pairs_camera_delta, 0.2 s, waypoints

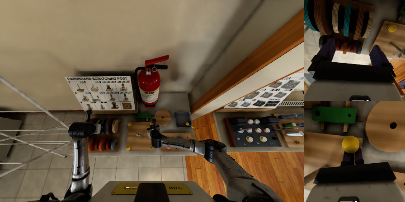R 3 206 823, -17 -28 95, 96 -26 10, 7. L -347 180 663, -1 23 97, 100 -1 1, 94. Base. Head 0 69. Camera 873, 0 -36 -93

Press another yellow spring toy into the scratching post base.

R: position x=+0 y=+0 z=+1 rotation rx=-0.1 ry=+0.0 rz=+0.1 grip=-7 | L: position x=+0 y=+0 z=+0 | base forward=+0 left=+0 turn_left=+0.0
